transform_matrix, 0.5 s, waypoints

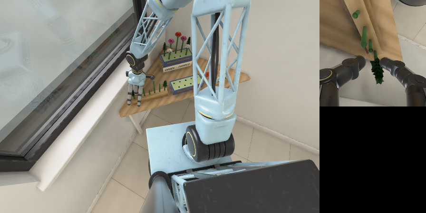R 493 266 938, -2 15 -99, -97 25 6, 25, tips 0 -25 176, 30 121 160, 0 23 178, -30 125 157. Camera 1 194 1667, 42 -7 -90, -16 -99 0
matrix: -0.258 -0.966 -0.020 0.493 -0.957 0.252 0.145 0.266 -0.135 0.057 -0.989 0.938; gripper: 0.025; thumb: 0.000 -0.025 0.176; index: 0.030 0.121 0.160; middle: 0.000 0.023 0.178; ring: -0.030 0.125 0.157

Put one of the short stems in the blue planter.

matrix: -0.255 -0.967 -0.016 0.494 -0.957 0.250 0.150 0.269 -0.141 0.053 -0.989 0.919; gripper: 0.026; index: 0.030 0.125 0.157; middle: 0.000 0.024 0.178
